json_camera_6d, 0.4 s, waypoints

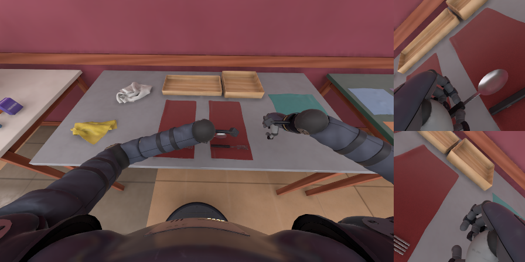R 309 2 590, 0 58 81, 3 -81 58, 15, tips 17 26 107, 17 68 108, 6 44 74, -10 40 66, -22 39 60. L 41 29 622, 0 58 81, -6 81 -58, 3, tips 18 -33 106, 18 -59 108, 6 -45 65, -10 -42 58, -21 -41 52. Base. Head 0 54. Camera 584, 0 -58 -81
{"right": {"position": [0.309, 0.002, 0.590], "rotation": [-1.000, -0.020, 0.018, 0.027, -0.814, 0.580], "gripper": 0.015, "thumb": [0.017, 0.026, 0.107], "index": [0.017, 0.068, 0.108], "middle": [0.006, 0.044, 0.074], "ring": [-0.010, 0.040, 0.066], "little": [-0.022, 0.039, 0.060]}, "left": {"position": [0.041, 0.029, 0.622], "rotation": [0.998, 0.047, -0.030, -0.055, 0.810, -0.584], "gripper": 0.003, "thumb": [0.018, -0.033, 0.106], "index": [0.018, -0.059, 0.108], "middle": [0.006, -0.045, 0.065], "ring": [-0.010, -0.042, 0.058], "little": [-0.021, -0.041, 0.052]}, "base": [0.000, 0.000, 0.000], "head": [-0.001, 0.950]}

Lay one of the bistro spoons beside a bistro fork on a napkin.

{"right": {"position": [0.308, 0.002, 0.590], "rotation": [-1.000, -0.020, 0.017, 0.027, -0.814, 0.580], "gripper": 0.015, "thumb": [0.017, 0.025, 0.107], "index": [0.018, 0.068, 0.107], "middle": [0.006, 0.044, 0.073], "ring": [-0.010, 0.040, 0.066], "little": [-0.021, 0.039, 0.059]}, "left": {"position": [0.111, 0.035, 0.630], "rotation": [0.998, 0.049, -0.034, -0.059, 0.812, -0.581], "gripper": 0.000, "thumb": [0.018, -0.036, 0.105], "index": [0.019, -0.055, 0.106], "middle": [0.006, -0.045, 0.065], "ring": [-0.010, -0.042, 0.057], "little": [-0.021, -0.041, 0.053]}, "base": [0.000, 0.000, 0.001], "head": [-0.001, 0.949]}
